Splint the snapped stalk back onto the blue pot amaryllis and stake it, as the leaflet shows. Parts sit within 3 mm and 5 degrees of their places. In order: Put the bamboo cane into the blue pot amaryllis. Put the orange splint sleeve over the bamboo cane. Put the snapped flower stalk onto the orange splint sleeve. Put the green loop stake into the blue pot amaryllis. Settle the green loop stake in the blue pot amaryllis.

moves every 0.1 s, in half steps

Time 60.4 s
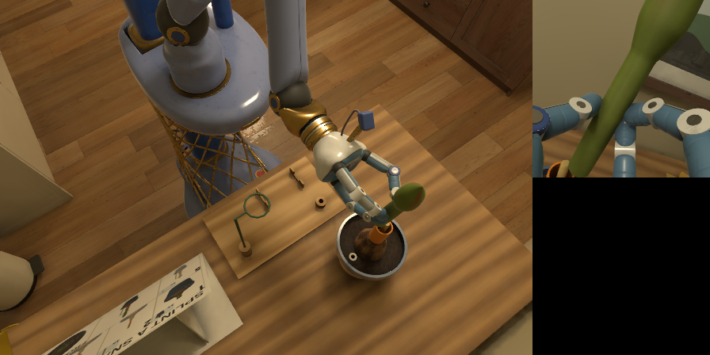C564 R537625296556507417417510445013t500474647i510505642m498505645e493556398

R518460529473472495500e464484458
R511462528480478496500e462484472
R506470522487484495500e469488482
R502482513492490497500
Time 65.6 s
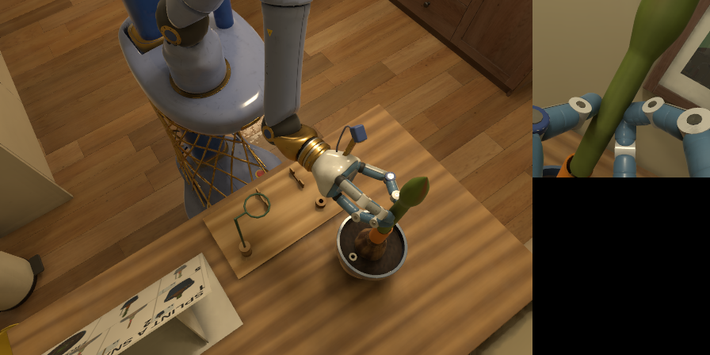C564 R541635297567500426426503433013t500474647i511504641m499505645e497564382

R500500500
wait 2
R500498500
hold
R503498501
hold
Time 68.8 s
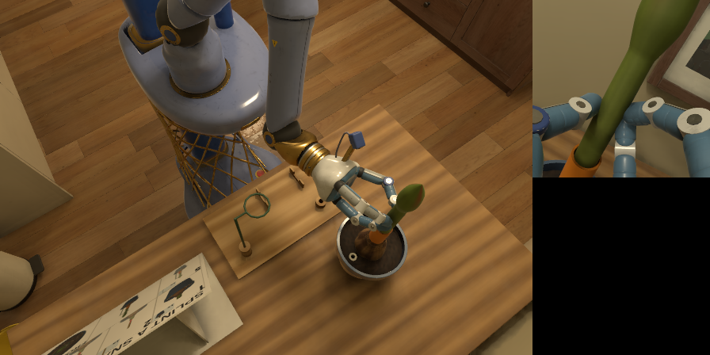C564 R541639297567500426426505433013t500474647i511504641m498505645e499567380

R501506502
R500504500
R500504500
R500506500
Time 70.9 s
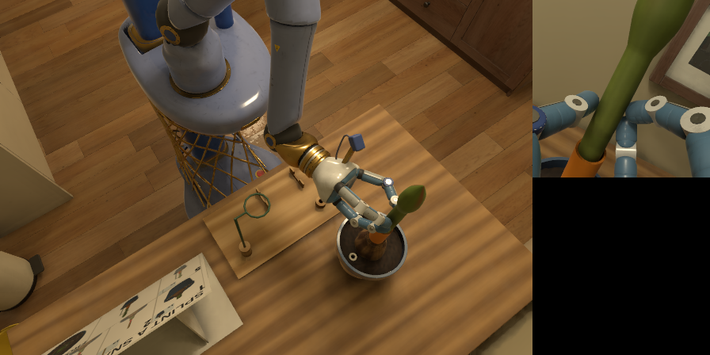C564 R541641297567500426426505433019t500470648i513506642m497507645e501568379

Rt500488499i516510504m473511501
Rt500491499i515510503m475511501
Rt500497500i510507503m483507501
Rt500502500i505504501
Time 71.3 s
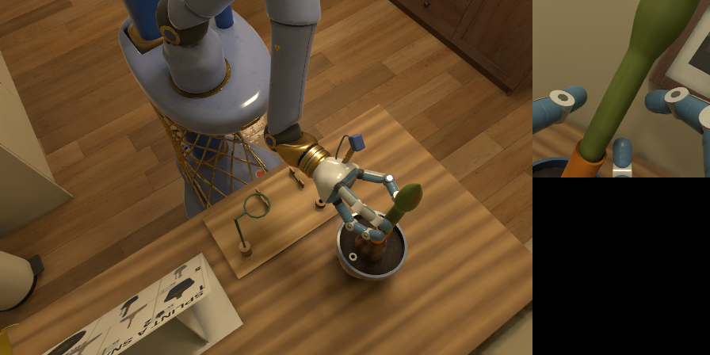C564 R541641297567500426426505433055t500459646i529516646m472517646e501568379

Rt500504500
Rt500504500
hold
Rt500501500
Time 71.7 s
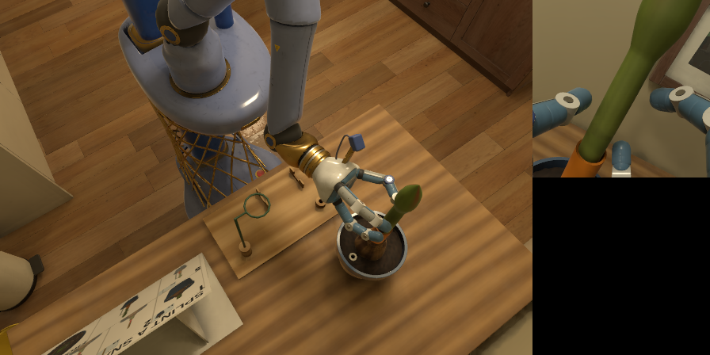C564 R541641297567500426426505433056t500464647i531518646m469518647e501568379

hold
hold
hold
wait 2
R498500501
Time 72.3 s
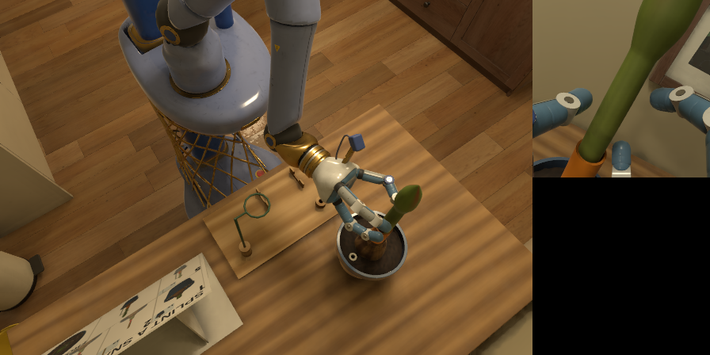C564 R541641297567500426426505433056t500464647i531518646m469518647e501568379

R495498504
R493498508
R490496512
R485494514
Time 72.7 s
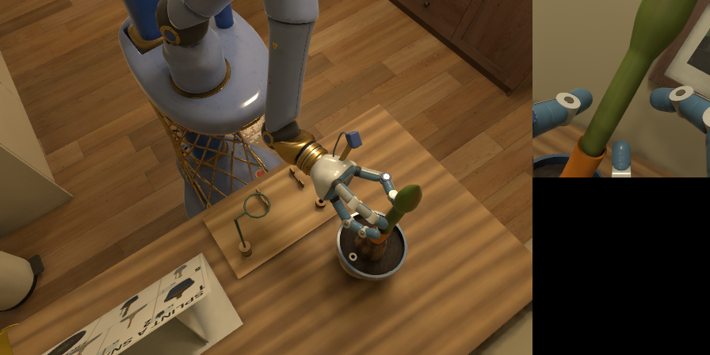C564 R540641299567500426426505433056t500464647i531518646m469518647e500567380

R480490514
R477486516
R472480516
R467474514500498500500
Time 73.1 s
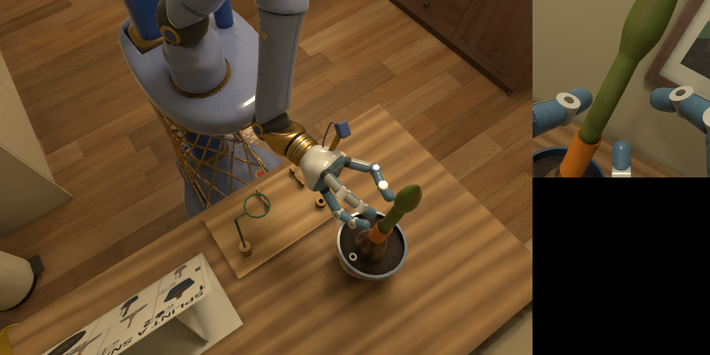C564 R535638302567500426426505433056t500464647i531518646m469518647e496564381

R463472511
R456468506498496501500
R452466501498494501500
R452466497498494501500e460476504
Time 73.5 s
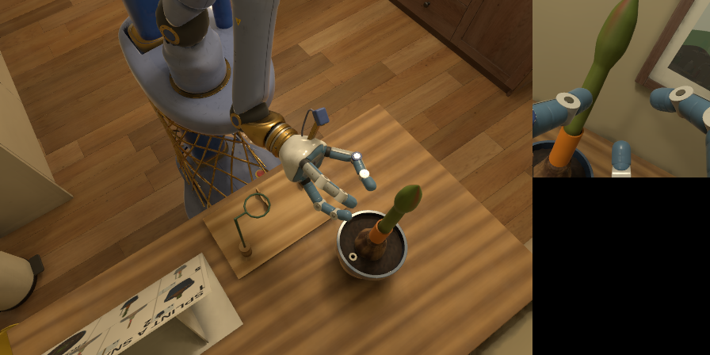C564 R525631304569500428428504431056t500464647i531518646m469518647e487557382

R450468493498494501500e462478503
R449468491498494501500e458478500
R444470490498494501500e459478498
R444474490499494503500
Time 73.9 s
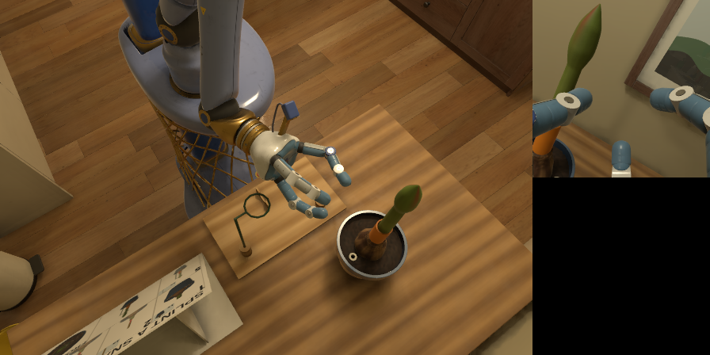C564 R514624302572500431431502428056t500464647i531518646m469518647e478553383

R442480490501494502500
R440484491500494500500
R441488493498496501500
R441492493498496501500
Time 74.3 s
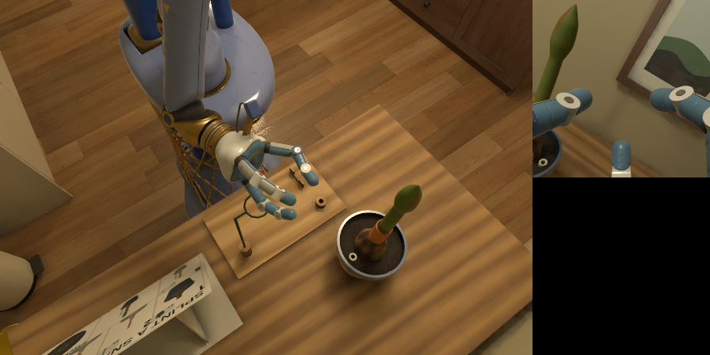C564 R501621301575500434434501425056t500464647i531518646m469518647e471551381

R440496496498494501500
R441504498498494501500e497512466
R442510499501494502500e500518460
R443514501499494503500
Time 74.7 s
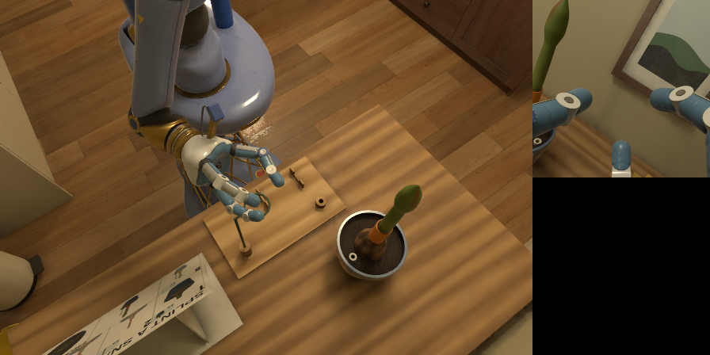C564 R488621300578501437437500422056t500464647i531518646m469518647e469553374

R442518504498496501500e483520451
R446526504498494501500e465520450
R449532505498494501500e455522449
R454536507498494501500e451522450
